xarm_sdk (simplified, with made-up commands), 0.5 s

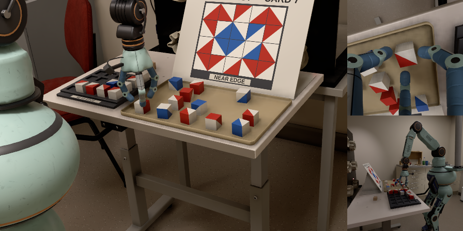R 390 0 770, 0 0 -100, 72 70 0, 45, tips 0 -30 147, 27 15 147, -26 15 146. Base. Camera -538 -780 1312, 72 52 -45, 55 -83 -9
arm.set_servo_cartesian([390.4, 0.2, 769.7, 179.9, 0.3, 134.1])
arm.set_gripper_position(268)
arm.move_thumb(0.0, -30.4, 146.9)
arm.move_index(26.6, 15.1, 147.0)
arm.move_middle(-26.1, 15.1, 146.3)
base.move(0.0, 0.0, 0.0)

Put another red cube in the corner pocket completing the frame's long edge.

arm.set_servo_cartesian([390.6, -1.0, 754.9, 179.9, 0.3, 134.1])
arm.move_thumb(0.0, -30.5, 146.8)
arm.move_index(26.4, 14.9, 146.9)
arm.move_middle(-25.5, 14.6, 146.2)
base.move(-0.2, 0.1, 0.0)
